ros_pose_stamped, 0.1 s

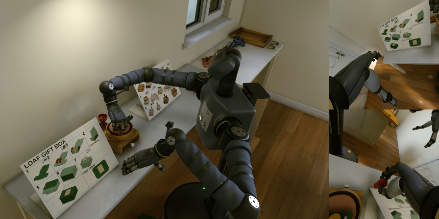R 536 -85 1038, 2 0 -100, -45 89 -1, 22, tips 15 26 124, 24 63 126, 6 63 125, -10 42 56, -22 42 51. L 455 284 1137, 0 0 -100, -98 18 0, 96, tips 15 28 114, 21 -121 114, 4 -122 115, -13 -122 112, -29 -118 91. Base. Camera 545 941 1954, -18 -77 -61, -98 17 7
right_pose: {position: {x: 0.5358, y: -0.0849, z: 1.0376}, orientation: {x: -0.234, y: 0.972, z: -0.004, w: 0.009}}
right_gripper: {position: 0.0221}
right_thumb: {thumb_x: 0.0151, thumb_y: 0.0258, thumb_z: 0.1242}
right_index: {index_x: 0.0241, index_y: 0.0632, index_z: 0.1255}
right_middle: {middle_x: 0.0058, middle_y: 0.0627, middle_z: 0.1252}
right_ring: {ring_x: -0.0099, ring_y: 0.0422, ring_z: 0.0561}
right_little: {little_x: -0.0219, little_y: 0.0418, little_z: 0.0507}
left_pose: {position: {x: 0.4546, y: 0.2844, z: 1.1372}, orientation: {x: -0.640, y: 0.768, z: -0.001, w: 0.000}}
left_gripper: {position: 0.0960}
left_thumb: {thumb_x: 0.0153, thumb_y: 0.0276, thumb_z: 0.1141}
left_index: {index_x: 0.0207, index_y: -0.1214, index_z: 0.1142}
left_middle: {middle_x: 0.0042, middle_y: -0.1217, middle_z: 0.1154}
left_ring: {ring_x: -0.0128, ring_y: -0.1217, ring_z: 0.1119}
left_little: {little_x: -0.0286, little_y: -0.1180, little_z: 0.0911}
base: {forward: 0.0000, left: 0.0000, turn_left: 0.000}

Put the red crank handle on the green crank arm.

right_pose: {position: {x: 0.5170, y: -0.1474, z: 1.0409}, orientation: {x: -0.361, y: 0.933, z: -0.004, w: 0.004}}
right_gripper: {position: 0.0076}
right_thumb: {thumb_x: 0.0163, thumb_y: 0.0397, thumb_z: 0.1208}
right_index: {index_x: 0.0228, index_y: 0.0554, index_z: 0.1234}
right_middle: {middle_x: 0.0057, middle_y: 0.0571, middle_z: 0.1226}
right_ring: {ring_x: -0.0104, ring_y: 0.0417, ring_z: 0.0567}
right_little: {little_x: -0.0216, little_y: 0.0418, little_z: 0.0506}
left_pose: {position: {x: 0.4546, y: 0.2844, z: 1.1374}, orientation: {x: -0.640, y: 0.768, z: -0.001, w: 0.001}}
left_thumb: {thumb_x: 0.0152, thumb_y: 0.0274, thumb_z: 0.1142}
left_index: {index_x: 0.0210, index_y: -0.1216, index_z: 0.1141}
left_middle: {middle_x: 0.0042, middle_y: -0.1216, middle_z: 0.1154}
left_ring: {ring_x: -0.0129, ring_y: -0.1219, ring_z: 0.1118}
left_little: {little_x: -0.0285, little_y: -0.1181, little_z: 0.0919}
base: {forward: 0.0000, left: 0.0000, turn_left: -0.001}
